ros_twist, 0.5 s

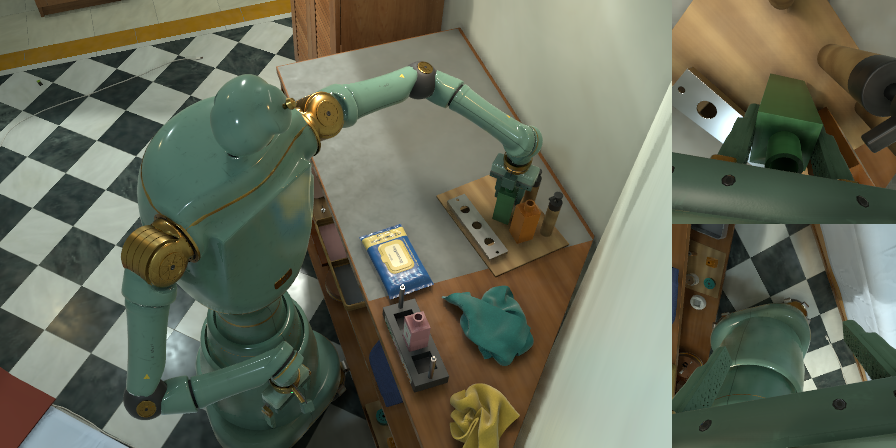R 301 -170 764, 0 0 -100, 0 -100 0, 110. L 412 588 896, 0 0 -100, 99 17 0, 46. Base. Camera 873 -654 2423, -39 46 -79, 77 63 -2

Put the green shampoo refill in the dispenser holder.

right_twist: {linear: {x: 0.000, y: 0.000, z: 0.000}, angular: {x: 0.00, y: 0.00, z: 0.00}}
right_gripper: {position: 0.110}
left_twist: {linear: {x: 0.002, y: 0.000, z: 0.137}, angular: {x: 0.00, y: 0.00, z: 0.00}}
left_gripper: {position: 0.035}
cmd_vel: {linear: {x: 0.000, y: 0.000}, angular: {z: 0.000}}
